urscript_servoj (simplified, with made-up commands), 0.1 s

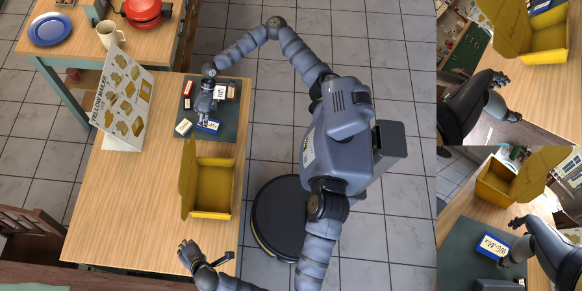R joints 100 54 -116 93 128 -47 -58, 530 -216 965, -1 0 -100, 22 98 0, 91, tips 15 -7 125, 24 99 126, 6 100 125, -10 40 66, -21 39 59. L joints 18 66 -4 101 90 -78 -34, 484 394 1002, 0 0 -100, -67 74 0, 80, tips 15 1 125, 21 -94 125, 4 -94 126, -13 -95 122, -27 -96 107. Torso joints 730. Base. Camera 353 550 2304, 8 -42 -90, -99 -12 -3
right: servoj([1.7383, 0.9483, -2.0272, 1.6266, 2.2325, -0.8187, -1.0176])
right: rq_move(12)
right: set_thumb([0.015, -0.007, 0.125])
right: set_index([0.024, 0.099, 0.126])
right: set_middle([0.006, 0.100, 0.125])
right: set_ring([-0.010, 0.040, 0.066])
right: set_little([-0.021, 0.039, 0.059])
left: servoj([0.3125, 1.1448, -0.0690, 1.7585, 1.5713, -1.3586, -0.6020])
left: rq_move(42)
left: set_thumb([0.015, 0.001, 0.125])
left: set_index([0.021, -0.094, 0.125])
left: set_middle([0.004, -0.094, 0.126])
left: set_ring([-0.013, -0.095, 0.122])
left: set_little([-0.027, -0.096, 0.107])
set_torso([0.730])
set_base([0.000, 0.000, 0.0000])

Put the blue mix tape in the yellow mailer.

right: servoj([1.6913, 0.9308, -2.0429, 1.6083, 2.2311, -0.7682, -1.0497])
left: servoj([0.3082, 1.1444, -0.0675, 1.7583, 1.5710, -1.3561, -0.6040])
left: set_index([0.021, -0.093, 0.125])
set_torso([0.732])
set_base([0.000, 0.000, 0.0004])
